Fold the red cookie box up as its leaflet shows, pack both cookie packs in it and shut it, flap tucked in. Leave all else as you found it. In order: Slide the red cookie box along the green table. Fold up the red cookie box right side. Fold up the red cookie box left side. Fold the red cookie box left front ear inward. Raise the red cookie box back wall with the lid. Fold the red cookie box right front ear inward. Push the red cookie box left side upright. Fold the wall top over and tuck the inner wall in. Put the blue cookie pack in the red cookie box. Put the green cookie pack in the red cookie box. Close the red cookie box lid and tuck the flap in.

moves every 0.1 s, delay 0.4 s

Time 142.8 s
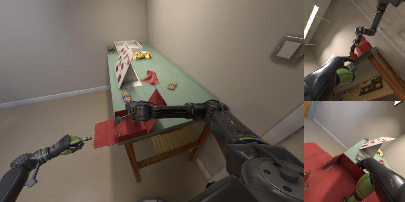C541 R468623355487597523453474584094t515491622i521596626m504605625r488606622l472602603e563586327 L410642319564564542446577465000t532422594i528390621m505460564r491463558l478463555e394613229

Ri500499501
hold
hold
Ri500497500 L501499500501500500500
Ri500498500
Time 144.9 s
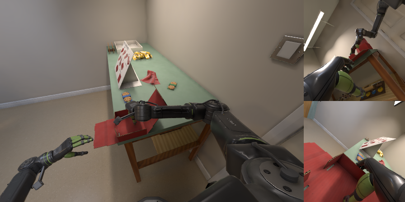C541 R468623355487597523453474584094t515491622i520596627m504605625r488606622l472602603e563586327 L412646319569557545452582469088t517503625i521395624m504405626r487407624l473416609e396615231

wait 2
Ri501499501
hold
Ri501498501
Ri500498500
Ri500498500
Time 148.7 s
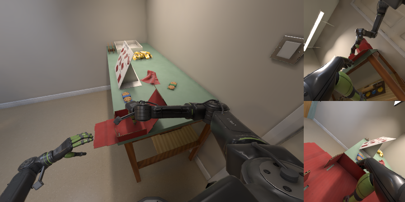C541 R468623355487597523453474584096t515491622i521606624m504605625r488606622l472602603e563586327 L412646319569557545452582469096t515512623i521394624m504394625r488393621l472396602e396615231

hold
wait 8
L504498502501500497500t500494501i500504501m500504500r500505500l500502501
Ri500501500 L507498504503500495500t500485501i500516501m500512500r500513500l500509505
L511499506505500493500t500484501i500516501m500513500r500513500l500508504
L514499507506500492500t500487500i500514500m500512500r500513500l500506503
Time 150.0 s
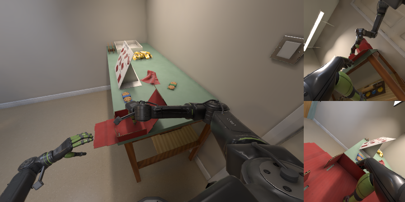C541 R468623355487596523453474584096t515491622i521604625m504605625r488606622l472602603e563586327 L412646319569557545452582469096t515512623i521394624m504394625r488393621l472396602e396615231

L517501507505500492500t500488500i500512500m500512500r500513500l501508503
Ri500499500 L517503507505500493500t500493500i500506500m500512500r500512500l501508503
L515504505504501494500t500494500i500506500m500505500r500505500l500509502
L512502503503501495500i500502500m500505500r500503500l500506501
L508498502502500497500t500494500i500504500m500501500l500505500
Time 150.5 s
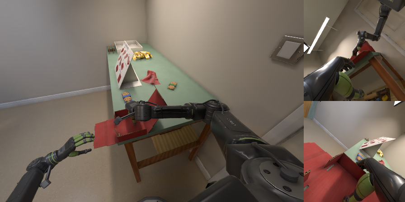C541 R468623355487596523453474584096t515491622i521605624m504605625r488606622l472602603e563586327 L416645322574547548461588475071t515495624i521411625m504407625r488407621l472404607e401617236

L504493501501500498500t500499500i500501500m500503500
L501487500t500493500i500504500e495499493
L500482500500501500500t500502500i500499500
L501479500
L501479500500501499500e500505491
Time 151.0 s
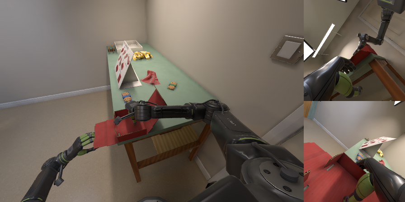C541 R468623355487597523453474584096t515491622i521604624m504605625r488606622l472602603e563586327 L423646324579535551470594481052t515486624i521420625m504418625r488418621l473416610e407618241

L502479500
L504479501501501500500
L505479502m500498500
L506480502500501500500
L507480501500502500500
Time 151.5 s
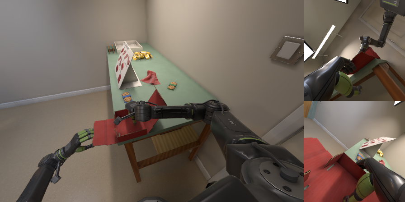C541 R468623355487597523453474584096t515491622i521604624m504605625r488606622l472602603e563586327 L424638325579535550471594481050t515485624i521420625m504421625r488419621l473417610e405619237

L508481502500502500500
L510482503499502501500m499497501
L511484504499503501500
L512485504500503501500m499497501
L513487505500502501500m500497500
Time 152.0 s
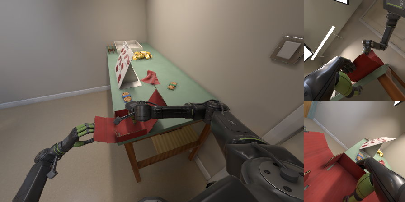C541 R468623355487597523453474584096t515491622i521604624m504605625r488606622l472602603e563586327 L427626326581534548470594482051t515486624i521420625m504421625r488419621l473417610e404620234

L514488505500502501500
L515490506500502501500
L517492507499502501500
L517495507499503502500m500501500e500497508
L515496505499503503500m500502500
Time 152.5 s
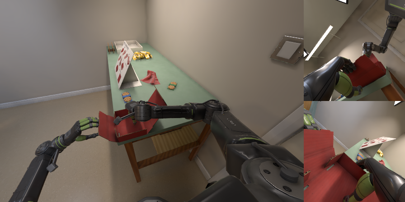C541 R468623355487597523453474584096t515491622i521604624m504605625r488606622l472602603e563586327 L432618328582537544468593483051t515486624i521420625m503420626r488419621l473417610e403619235

L512497504i500499501
Li500499501
L503499500
hold
Ri500499500
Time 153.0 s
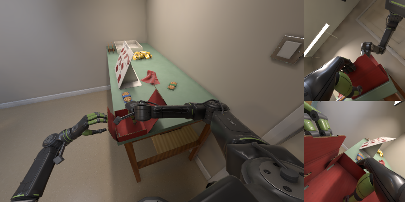C541 R468623355487597523453474584096t515491622i521604624m504605625r488606622l472602603e563586327 L441614331583540539464592483052t515486624i521420625m504418626r488419621l473417610e404617239

Ri500498501
Ri500497501
Ri500495501 Li499499500
Ri500494501
Ri500495501 Li500499499
Ri500496501
Ri500496501
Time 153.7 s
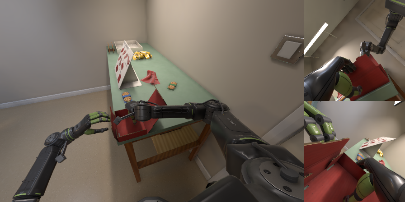C541 R468623355487597523453474584096t515491622i521604625m504605625r488606622l472602603e563586327 L442614332583540539464592483052t515486624i521420626m504419626r488419621l473417610e404618240

Ri500495501
Ri499495501 Li500499500
hold
Ri499496501
L502498500499501501500i500499501
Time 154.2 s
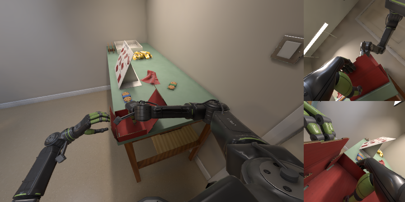C541 R468623355487596523453474584096t515491622i521598626m504605625r488606622l472602603e563586327 L442614332583540539464592483052t515486624i521420625m504419626r488419621l473417610e404618240

Ri500497501 L505496502499501502500
L509495503499502503500
Ri500497501 L513494504498503504500i501498500
Ri500498501 L514495504498502504500
Ri500498500 L512497504499502503500
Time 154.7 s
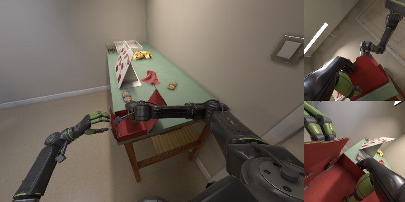C541 R468623355487596523453474584093t515491622i520594627m504605625r488606622l472602603e563586327 L443614332583541538463591483052t515486624i521420625m504419626r488419621l473417610e404617240

Ri501498500 L511498504499502503500
Ri501498500 L511499504499501503500
Ri501500500 L511500503498501505500i500496500
Ri501502499 L510500503497501509500
Ri501503499 L508501502495501513500
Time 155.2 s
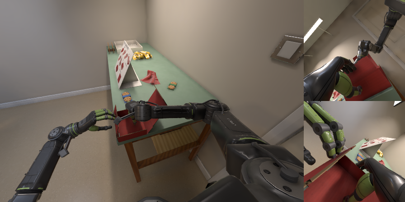C541 R468623355487596523453473584095t516491622i520597627m504605625r488606622l472602603e563586327 L448612334582547534457589482051t515486624i521421625m504419626r488419621l473417610e404615243

Ri500504499 L507501501494501516500i499501500e486483506
Ri500505499 L507502501494501517500t500498500m501500500r500502500l500501500
Ri500505498 L507502501494500517500t500493499i500504500m501502500
Ri500505498 L506502501495500513500t501488499i500506500m500503500
Ri500505498 Lt500501500i500502500m500500501
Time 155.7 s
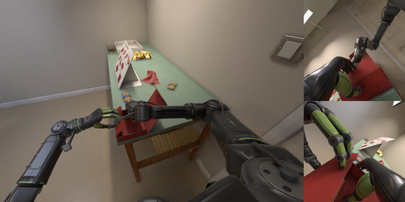C541 R468623355486596524453473584094t517492622i521597627m504605625r488606622l472602603e563586327 L452612335577556530448583480052t515486624i522418625m504421625r488419621l473417610e403612246

L501501500499500502500
Ri501506498 Lt500504501
hold
Lt500501500m500499501
Ri500501500 Lt500499500
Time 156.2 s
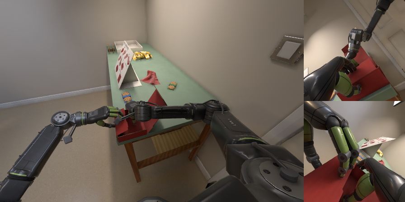C541 R468623355487596523453473584095t517493623i521601626m504605625r488606622l472602603e563586327 L454615336559577522428563472046t515483624i521423625m504422625r488420621l473418610e397605249

Lm500498501
hold
hold
Lm500499500
hold
hold
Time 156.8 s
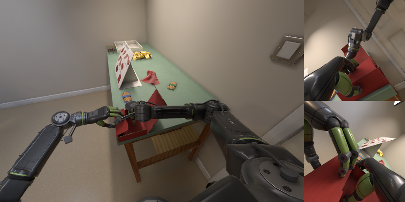C541 R468623355487596523453474584096t517493623i521605624m504605625r488606622l472602603e563586327 L454615336559578522427563472049t515486625i521421625m504421626r488420621l473418610e397605249

Rt501500501
hold
hold
hold
hold
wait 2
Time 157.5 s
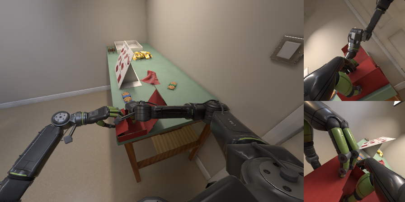C541 R468623355487596523453474584096t517493623i521605624m504605625r488606622l472602603e563586327 L454615336559578522427563472050t515485625i521421625m504420625r488420621l473418610e397605249

Lm500500501
hold
Lm500501500
hold
hold
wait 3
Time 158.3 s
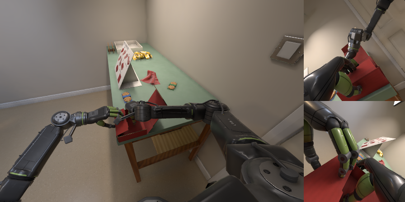C541 R468623355487596523453474584096t516493623i521605624m504605625r488606622l472602603e563586327 L454615336559578522427563472049t515485625i521421625m504421626r488420621l473418610e397605249

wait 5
Lm500501501
hold
hold
Lm500501500
hold
hold
hold
hold
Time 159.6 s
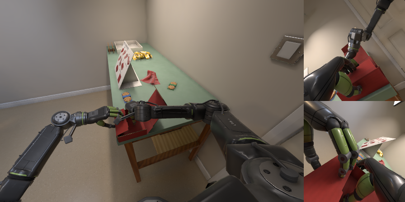C541 R468623355487596523453474584096t516493623i521605624m504605625r488606622l472602603e563586327 L454615336559578522427563472049t515485625i521421625m504421626r488420621l473418610e397605249

hold
L502501500498500506500t500496499i500502500m500502499r500502500l500502500
L503503500496501512500t501488498i500506499m500504499r500504500l500504500
L503503501495501514500t502477495i500512498m500507498
L502503501495501513500t501484497i500508499m500506499r500505500l500505500
L502502501496501512500t500491499i500504500r500506500l500506500
Rt502500500 L504501501496501512500t499499500i500500501m500501500
L504502501496501512500e498483512
L503503500496501512500t499497500i500502500m500502501r500503500l500503500
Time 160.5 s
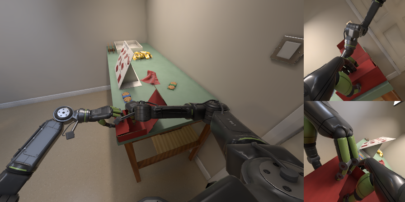C541 R468623355487596523453474584096t516493623i521605624m504605625r488606622l472602603e563586327 L455617336545588517418548469037t516478623i521427624m504424624r488424621l473422610e396601252

L502503500496501511500
Rt502499500 L502503500496501510500m500502501
L501503500497501509500
L500503499497501509500m500501500
L500504499497501508500
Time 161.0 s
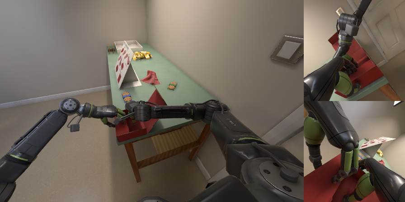C541 R468623355487596523453474584096t516494623i521605624m504605625r488606622l472602603e563586327 L454618336527596510410529468034t515476623i521428625m504426624r488430621l472428610e394592258

L500504499497501507500
hold
L499502499499500502500
L499501499500500501500
hold
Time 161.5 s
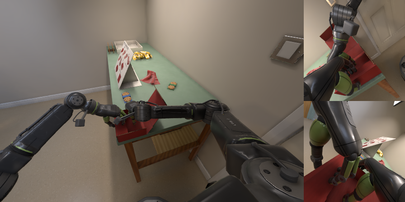C541 R468623355487596523453473584096t517493623i521605624m504605625r488606622l472602603e563586327 L454619336511599504406512468030t515474624i521429625m504428624r488432621l472429610e396587263

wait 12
Rt501500500
hold
hold
hold
hold
hold
hold
hold
hold
hold
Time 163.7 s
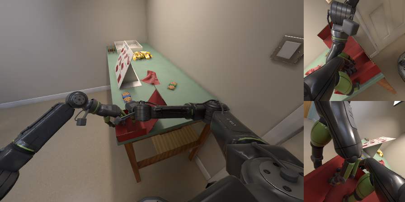C541 R468623355487596523453473584096t517493623i521605624m504605625r488606622l472602603e563586327 L454619336507600502405507468030t515473624i521429625m504428625r488432621l472429610e396586264

hold
hold
hold
Rt501500500
hold
Rt500499500
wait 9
L499502499499500504500
L499504499497500507500
Rt500499500 L499504499498500505500
Rt500499500 L498504499
Rt499500500 L497504498
L497504498
L497504498
L497504499t500497500i500503500m500503500l500503500
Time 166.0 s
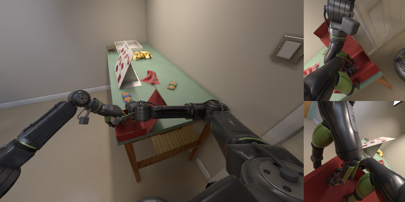C541 R468623355487596523453473584096t517493623i521605624m504605625r488606622l472602603e563586327 L453620336501600500405501468030t515473624i521429625m504428625r488432621l472429610e397584265

hold
L498503499
Li500503500m500502500
hold
hold
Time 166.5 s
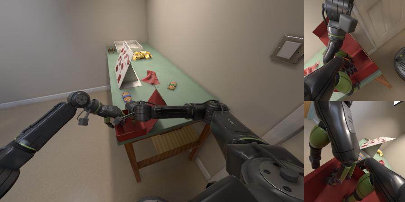C541 R468623355487596523453473584096t516493623i521605624m504605625r488606622l472602603e563586327 L452621336501600500405501468029t515473623i521429625m504429625r488431621l472430610e397585265

hold
hold
hold
hold
hold
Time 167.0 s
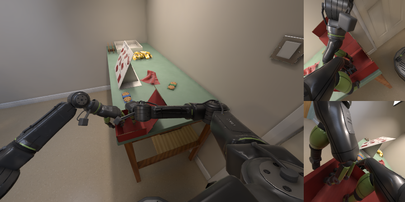C541 R468623355487596523453474584096t516493623i521605624m504605625r488606622l472602603e563586327 L452622336501600500405501468025t515471624i521431625m504431625r488432621l472432610e397585265

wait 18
Rt499500500
hold
hold
hold
hold
hold
hold
hold
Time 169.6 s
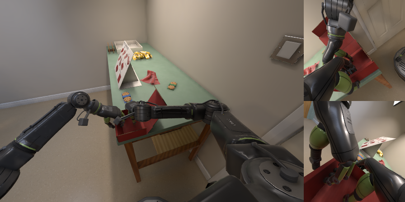C541 R468623355487596523453474584096t516493623i521605624m504605625r488606622l472602603e563586327 L452622336501600500405501468025t515471624i521431625m504431625r488432621l472432610e397585265

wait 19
Rt498500500
hold
hold
hold
hold
Lt500497499i500504499m500503500l500503500
hold
hold
Li500503500
Lt500498500i500504500
Lt500497500m500502500
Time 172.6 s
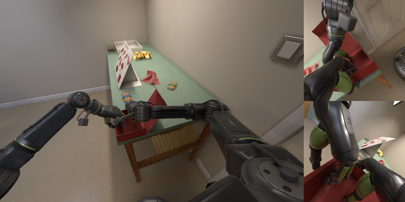C541 R468623355487596523453474584096t516493623i521605624m504605625r488606622l472602603e563586327 L452622336500600500405501468023t515469623i521432625m504432625r488432621l472434610e397585265

Li500505499
L500501499t500501500i500503499m500501500l500498500
L502501499t500506501i500499500m500499500r500499500l500495500
L502501500t500510501i500497500m500497500r500498500l500493500
L501501500i500496500l500494500
Li499497500m500498500
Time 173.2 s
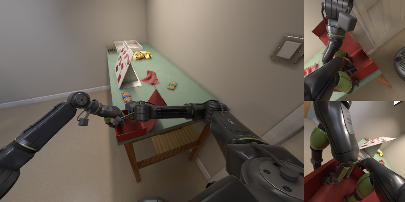C541 R468623355487596523453474584096t516493623i521605624m504605625r488606622l472602603e563586327 L452622336500600500405501468018t515466623i521433625m504433625r488432621l472435610e397585265

Rt499500500 Lt500496500r500504500l500505500
Lt500496500i500499500l500505500
Lr500504500l501505500
Lt500497500i500499500r500499500l501506500
Ll500506500
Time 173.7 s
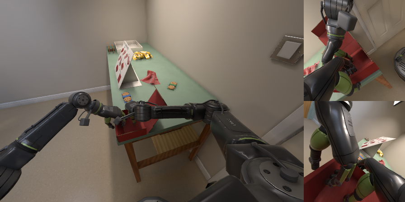C541 R468623355487596523453474584096t516493623i521605624m504605625r488606622l472602603e563586327 L453622336500600500405500468032t515476624i521429625m504429625r488430621l472428610e397585265

Lt500497500l500506500
Lt500497500i500499500l500506500
Ll500506500
Lt500496499i500502500m500501500r500501500l500491499
Lt502480493i500511498m500506499r500503499
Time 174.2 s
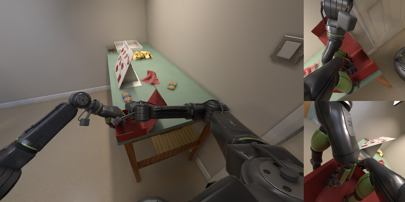C541 R468623355487596523453474584096t516493623i521605624m504605625r488606622l472602603e563586327 L453622336501600500405501468027t515471624i521428625m504429625r488431622l473437610e397585265

L499501499t504466484i500519495m500510497r500505499l501491499
L499501499t505463481i500520494m500512496r500506499
L501499499500500500500t504466482i499518494m501512496l500502500
L501499499i499519494r500505499l500502500
Rt501500500 L500499499
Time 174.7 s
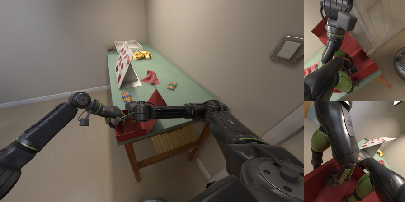C541 R468623355487596523453474584096t515493623i521605624m504605625r488606622l472602603e563586327 L453622336500600500405500468020t516466623i521431625m504431625r488432621l472432609e397585265

Lr500505499l500502500
hold
hold
Lr501505498l500502500
hold
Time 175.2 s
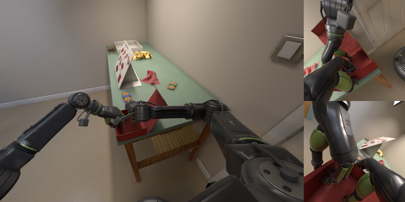C541 R468623355487596523453474584096t515493623i521605624m504605625r488606622l472602603e563586327 L452623336500600500405500468014t516462622i521433624m504433625r487434621l473433609e397586264

hold
Lt504469483r500504499l500499500
Rt501500501
Lt504468483i499517494m500510497l500502500
Lr500503499l500502500
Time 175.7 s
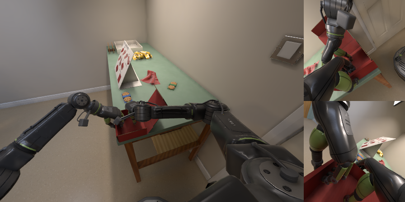C541 R468623355487596523453474584096t515493622i521605624m504605625r488606622l472602603e563586327 L452623336500600500405500468011t516461622i521436624m505435624r488436620l473436609e397586264

Rt503500500 Lm500509497r500502500
Li500516494l500502500
Lr500503500
Rt504500500
Lr500504499l500501500
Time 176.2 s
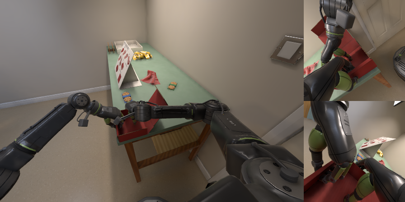C541 R468623355487596523453474584096t514493623i521605624m504605625r488606622l472602603e563586327 L452623335500600500405500468003t515457621i520439623m504438624r488438620l473437609e397586264

hold
hold
hold
Lr501505499
hold
hold
hold
hold
Lt504471484i499515494r500506498
hold
hold
hold
hold
hold
hold
Lr501507497
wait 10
Lt504471485i500514495m500507497r501507497
hold
hold
hold
Lr501507496
hold
hold
Lr500506497
Lt504472485
hold
hold
hold
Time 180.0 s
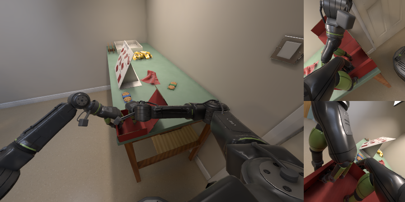C541 R468623355487596523453474584096t515493622i521605624m504605625r488606622l472602603e563586327 L452623335500600500405500469004t515458622i520440624m504439624r488440620l473439609e397586264

hold
hold
hold
hold
hold
hold
hold
Lr501507496
hold
hold
hold
hold
hold
hold
hold
hold
hold
hold
hold
Lt504473486r501506497
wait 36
R500503499
R500499500
R499493500
R500486500t503500500 Lt504472486i500517494m500509497l500502500
R501480499t499497501e500489504 Li500518493
R503478499t497496501 Li499519492m500510496
R504480498t497496500i500501500m500501500r500501500l500502499 Lt502472486i498520492l500502500
R505482497
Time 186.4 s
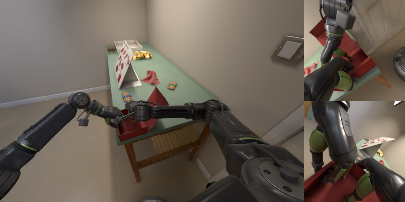C541 R468622355487596523453473584096t517493623i521605624m504605625r488606622l472602603e563586326 L452623335500600500405500469003t516457622i520439624m504439624r488440619l473439609e397585264

R506485490500499500500
R508488484499498499500 Lt502471485i501522491
R512491476498496499500
R515492470498494498500
R516493468497494498500e515493498 Lt500470484i497521491r500502499
